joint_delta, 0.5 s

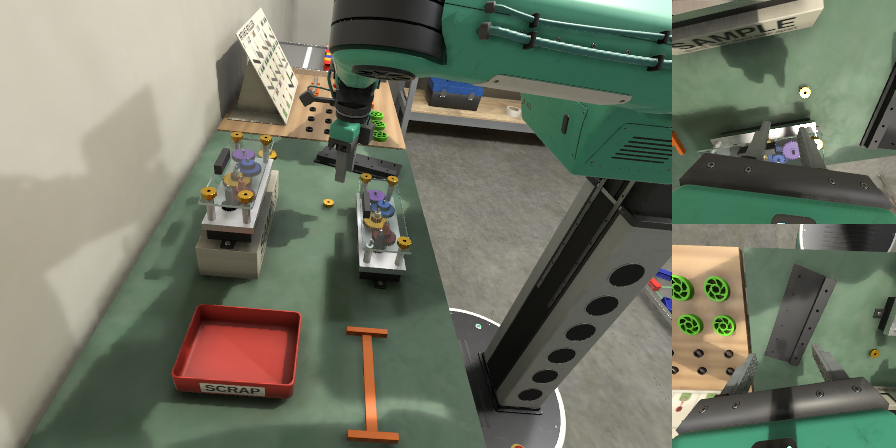R joints 115 71 -138 126 83 -66 41, 431 -367 155, 0 0 -100, -21 98 0, 80. L joints 95 8 -114 102 90 -66 -107, 472 -57 136, 0 0 -100, -35 -94 0, 40. Torso joints 708. Base. Camera 519 657 552, -5 -79 -62, -99 -2 10

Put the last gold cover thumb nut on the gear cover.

R500497496499499504502500 L447426499379495501661505 T502 B500500500
